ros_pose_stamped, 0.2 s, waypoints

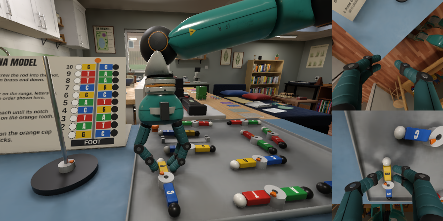R 440 -140 30, -13 3 -99, -22 -98 0, 20, tips 0 -19 145, 12 19 146, -12 19 146. L 464 333 291, 0 1 -100, -91 -42 0, 30, tips 0 24 145, 12 -23 147, -12 -23 147. Base. Head -24 15. Camera 191 -38 218, 88 -39 -26, -40 -91 0
right_pose: {position: {x: 0.4397, y: -0.1403, z: 0.0298}, orientation: {x: -0.992, y: 0.109, z: 0.066, w: 0.006}}
right_gripper: {position: 0.0204}
right_thumb: {thumb_x: 0.0000, thumb_y: -0.0186, thumb_z: 0.1448}
right_index: {index_x: 0.0115, index_y: 0.0186, index_z: 0.1461}
right_middle: {middle_x: -0.0115, middle_y: 0.0193, middle_z: 0.1460}
left_pose: {position: {x: 0.4639, y: 0.3327, z: 0.2912}, orientation: {x: -0.842, y: 0.539, z: 0.003, w: 0.001}}
left_gripper: {position: 0.0295}
left_thumb: {thumb_x: 0.0000, thumb_y: 0.0239, thumb_z: 0.1453}
left_index: {index_x: 0.0115, index_y: -0.0227, index_z: 0.1467}
left_middle: {middle_x: -0.0115, middle_y: -0.0227, middle_z: 0.1468}
base: {forward: 0.0000, left: 0.0000, turn_left: 0.000}
head: {pan: -0.416, tilt: 0.262}

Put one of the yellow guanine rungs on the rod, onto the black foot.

right_pose: {position: {x: 0.4397, y: -0.1403, z: 0.0248}, orientation: {x: -0.992, y: 0.109, z: 0.066, w: 0.006}}
right_gripper: {position: 0.0251}
right_thumb: {thumb_x: 0.0000, thumb_y: -0.0220, thumb_z: 0.1456}
right_index: {index_x: 0.0115, index_y: 0.0208, index_z: 0.1463}
right_middle: {middle_x: -0.0115, middle_y: 0.0200, middle_z: 0.1462}
left_gripper: {position: 0.0299}
left_thumb: {thumb_x: 0.0000, thumb_y: 0.0240, thumb_z: 0.1453}
left_index: {index_x: 0.0115, index_y: -0.0233, index_z: 0.1467}
left_middle: {middle_x: -0.0115, middle_y: -0.0228, middle_z: 0.1468}
base: {forward: -0.0001, left: -0.0001, turn_left: 0.000}
